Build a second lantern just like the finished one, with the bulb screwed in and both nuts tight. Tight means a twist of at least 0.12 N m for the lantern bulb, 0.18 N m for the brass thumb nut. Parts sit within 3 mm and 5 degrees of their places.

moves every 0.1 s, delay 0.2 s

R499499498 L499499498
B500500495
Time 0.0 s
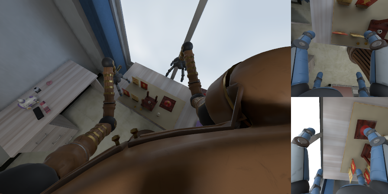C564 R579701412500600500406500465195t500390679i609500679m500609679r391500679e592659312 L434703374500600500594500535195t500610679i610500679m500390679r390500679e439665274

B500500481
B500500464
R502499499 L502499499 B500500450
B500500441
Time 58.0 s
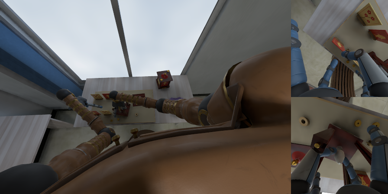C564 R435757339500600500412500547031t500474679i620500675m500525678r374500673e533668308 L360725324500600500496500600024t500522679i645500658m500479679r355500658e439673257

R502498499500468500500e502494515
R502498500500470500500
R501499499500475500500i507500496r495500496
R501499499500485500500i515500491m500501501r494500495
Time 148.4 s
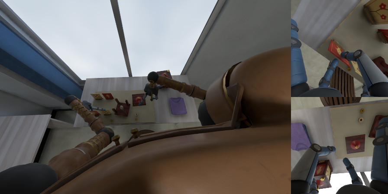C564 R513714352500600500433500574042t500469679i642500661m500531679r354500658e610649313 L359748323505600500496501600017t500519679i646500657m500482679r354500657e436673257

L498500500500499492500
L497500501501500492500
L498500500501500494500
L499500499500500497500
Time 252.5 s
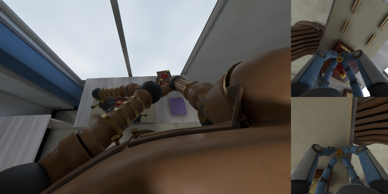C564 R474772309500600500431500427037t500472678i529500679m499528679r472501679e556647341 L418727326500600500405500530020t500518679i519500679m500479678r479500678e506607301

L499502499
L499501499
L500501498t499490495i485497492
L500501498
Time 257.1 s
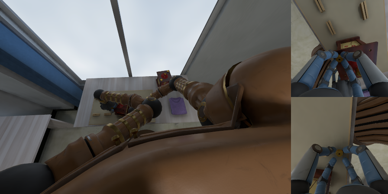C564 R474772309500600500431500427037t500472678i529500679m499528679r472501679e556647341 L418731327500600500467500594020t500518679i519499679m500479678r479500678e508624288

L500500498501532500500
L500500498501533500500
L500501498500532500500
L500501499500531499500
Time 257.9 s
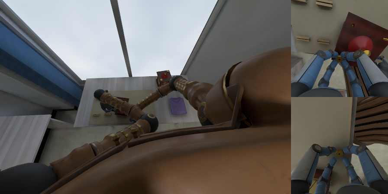C564 R474772309500600500431500427037t500472678i529500679m499528679r472501679e556647341 L418731327500600500560500580020t500518678i519500679m500479678r479500678e505643272

L500500498500532500500
L499500498500532499500t499490495
L499501498500531499500
L499501498501531500500
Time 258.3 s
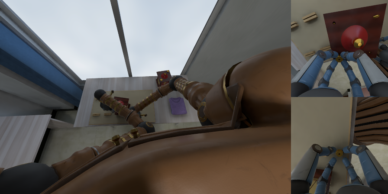C564 R474772309500600500431500427037t500472678i529500679m499528679r472501679e556647341 L418731327499600500591501542020t500518678i519500679m500479678r479500678e500651262

L499500498501532500500
L499500498500532499500
L499501498500532499500
L499501498500531500500
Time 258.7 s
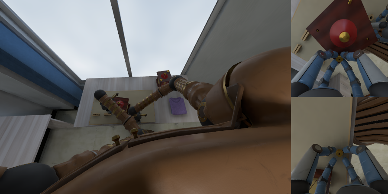C564 R474772310500600500431500427037t500472678i529500679m499528679r472501679e555647341 L419731327500600501600501494020t500518679i519500679m500479678r479500678e493660253

L499500498500531500500
L499500498500531500500
L499501498500531500500
L499501499500532499500
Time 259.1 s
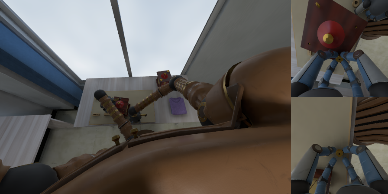C564 R474772310500600500431500427037t500472678i529500679m499528679r472501679e556647341 L419732327500600501582501443020t500518679i519500679m500479678r479500678e482668243

L499500498500532499500
L499500498500531500500
L499501499500531500500
L499501499500532500500
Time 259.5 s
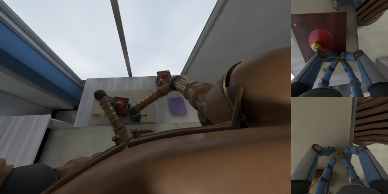C564 R474772310500600500431500427037t500472678i529500679m499528679r472501679e556647342 L419732327500600500551500414020t500518679i519500679m500479678r479500678e473672238

L499500498501532499500
L499500498501532499500
L499500499500532500500
L499501499500531500500
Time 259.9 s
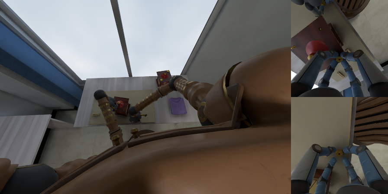C564 R474772310500600500431500427037t500472678i529500679m499528679r472501679e556647342 L419732327501600501498501400020t500519679i519500679m500479678r479500678e461676232

L499500499500531500500
L499500499500531500500
L499501499501530500500
L499500499501529500500
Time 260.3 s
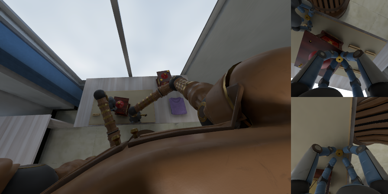C564 R474772310500600500431500427037t500472678i529500679m499528679r472501679e556647342 L419732327501600500451500413020t500519679i519500679m500479678r479500678e458677232

L499500499500526501500
L499500499500524501500
L499500499501521500500
L500500499501517500500
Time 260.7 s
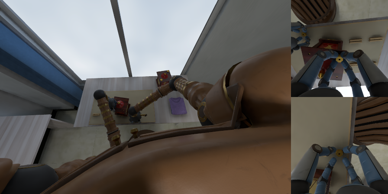C564 R474772310500600500431500427037t500472678i529500679m499528679r472501679e556647342 L418732327500600500423500436020t500519679i519500679m500479678r479500678e458677232

L500500499500510500500
hold
hold
hold
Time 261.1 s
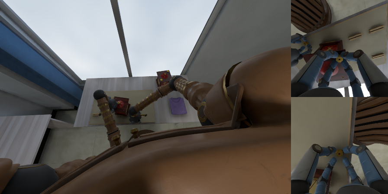C564 R474772310500600500431500427037t500472678i529500679m499528679r472501679e556647342 L418732327501600500411501454020t500518679i519500679m500479678r479500678e459677232

L500501499501504500500
L500500499501509500500
L500500499500515500500
L500500499500521501500
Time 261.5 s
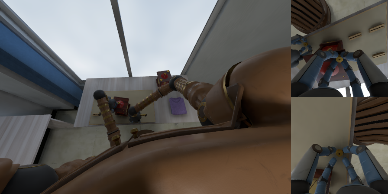C564 R474772310500600500431500427037t500472678i529500679m499528679r472501679e556647342 L418732327501600500409501458020t500518679i519500679m500479678r479500678e459677232

L500500499500527501500
L500501499500530500500
L500500499501531500500
L500500499501532500500
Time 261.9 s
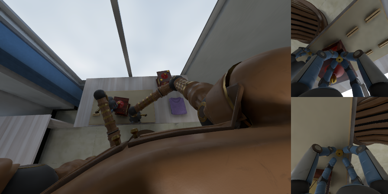C564 R474772310500600500431500427037t500472678i529500679m499528679r472501679e556647342 L418732327500600500400500498020t500518679i519500679m500479678r479500678e458677232

L500500499500532500500
L500500499500532500500
L500501499501530500500
L500500499501525500500
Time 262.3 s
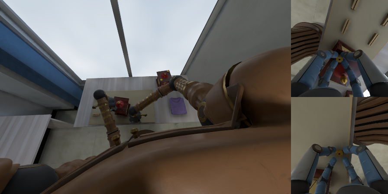C564 R474772310500600500431500427037t500472678i529500679m499528679r472501679e556647342 L418732327500600500411500545020t500518679i519500679m500479678r479500678e458677231

L500500499500517500500
L500500499500508500500
hold
hold
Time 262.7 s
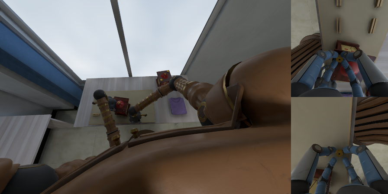C564 R474772310500600500431500427037t500472678i529500679m499528679r472501679e556647342 L418732327500600500426500567020t500518679i519500679m500479678r479500678e457677232

Lt499492496i488498493m499515492r513499493e503499502
Lt500497499i496499498m500505498r505500498
Lt500501500i501500500m500499500r499500500
Lt500501500i501500500m500499500r499500500
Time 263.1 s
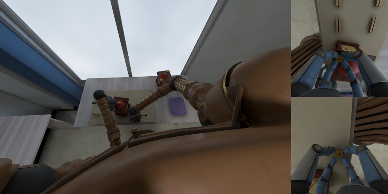C564 R474773310500600500431500427037t500472678i529500679m499528679r472501679e556647342 L418732327501600500426500568020t500519679i519500679m500479678r479500678e459677232

Lt500502500i502500500m500498500r498500500
Lt500502500i502500500r498500500
Lt500507500i507500500m500495500r494500500
Lm500494500r494500500
Lm500496500r496500500
Lt500502500m500499500r499500501
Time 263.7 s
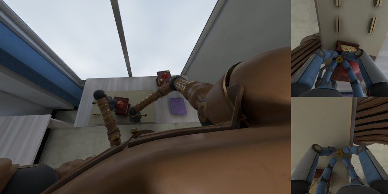C564 R474773310500600500431500427037t500472678i529500679m499528679r472501679e556647341 L418732327500600500426500568030t500524679i524500679m500474679r474500678e459677232

L500500499500499500500
L500498498500493500500e509498506
L500497498500486500500r501500500e523494512
L501498499500478500500
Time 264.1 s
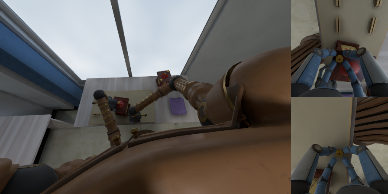C564 R474773310500600500431500427037t500472678i529500679m499528679r472501679e556647342 L418732327500600500426500567036t500527679i528500679m500472679r471500679e459677232

L501499499500471500500
L501499498500466501500
L501499498500464501500e532486519
L501499499500463500500
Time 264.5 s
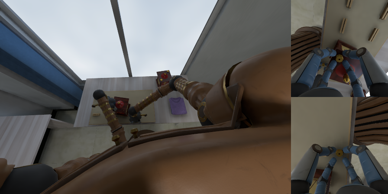C564 R474773310500600500431500427037t500472678i529500679m499528679r472501679e556647341 L418731327501600500408501540036t500528679i528500679m500472679r472500679e470674237

L500500499500461500500
L500500499499459501500
L501500499499458501500e531477528
L501499499500458500500
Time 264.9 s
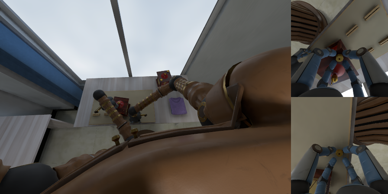C564 R474773310500600500431500427037t500472678i529500679m499528679r472501679e556647341 L418731327501600501401502483036t500528679i528500679m500472679r472500679e484667246

L501499499500459500500e521479524
L501499499499457501500
L501500499499455501500
L501500499500453500500
